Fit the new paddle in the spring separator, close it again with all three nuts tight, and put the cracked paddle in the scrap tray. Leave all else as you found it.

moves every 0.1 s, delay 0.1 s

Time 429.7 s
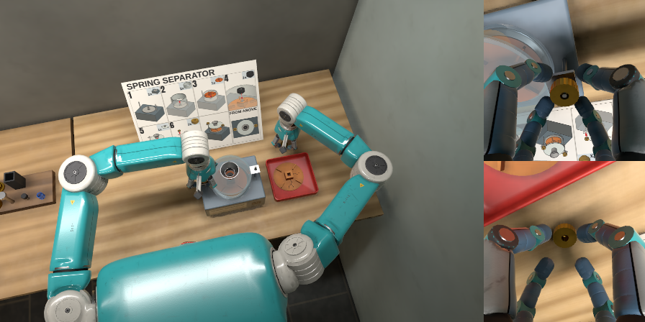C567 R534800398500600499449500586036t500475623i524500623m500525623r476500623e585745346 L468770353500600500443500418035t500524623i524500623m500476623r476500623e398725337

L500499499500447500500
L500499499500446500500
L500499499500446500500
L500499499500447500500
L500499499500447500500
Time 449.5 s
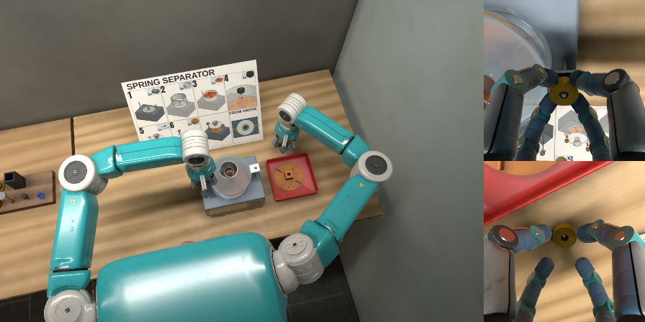C567 R534800398500600499449500586036t500475623i524500623m500525623r476500623e585745346 L468770353500600500440500420020t500516622i517500622m500483623r483500622e398725337

L500499499500495500500
hold
Lt500479487i472501481m501531478r528501481
hold
hold
L500498499500493500500m501530479
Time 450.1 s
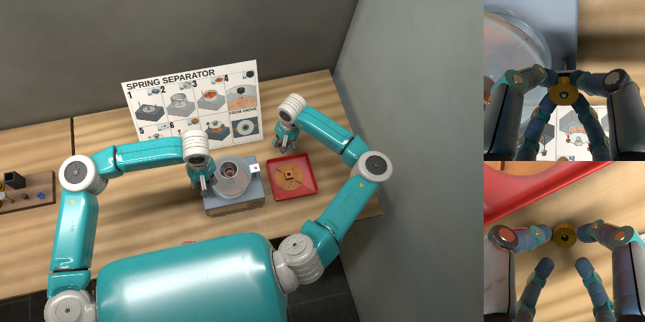C567 R534800398500600499449500586036t500475623i524500623m500525623r476500623e585745346 L468770353500600500444500417020t500516622i517500622m500483623r483500622e398725337

L500498499500484500500
L500498499500474500500
L500498499500465500500
L500498499500457500500
L500498499500451500500
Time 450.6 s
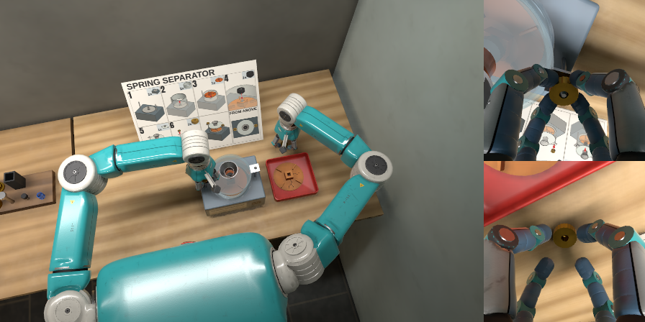C567 R534800398500600499449500586036t500475623i524500623m500525623r476500623e585745346 L468770353500600499485499401020t500516622i517500622m500483623r483500622e398724337

L500498499500447500500
L500499499500447500500
L499498499500448500500
L499498499500448500500
L499498499500447501500
